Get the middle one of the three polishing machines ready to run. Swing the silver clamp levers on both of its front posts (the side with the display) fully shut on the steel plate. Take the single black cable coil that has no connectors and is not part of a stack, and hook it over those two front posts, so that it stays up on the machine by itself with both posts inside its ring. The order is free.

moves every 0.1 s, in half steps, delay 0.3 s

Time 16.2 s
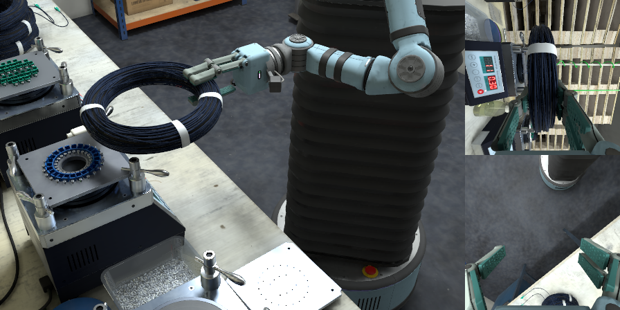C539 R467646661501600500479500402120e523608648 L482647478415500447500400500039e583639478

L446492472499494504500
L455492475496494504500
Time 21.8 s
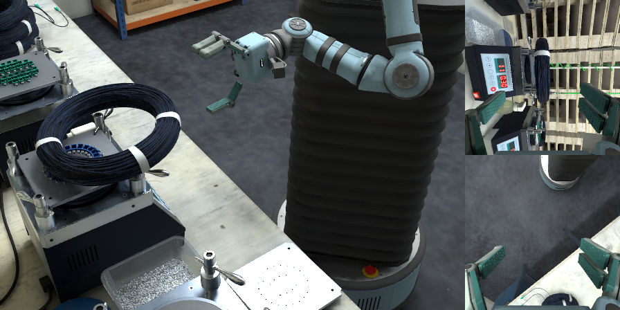C539 R467646661501600500479500402120e523608648 L486648483420510441489401497120e583648488

done
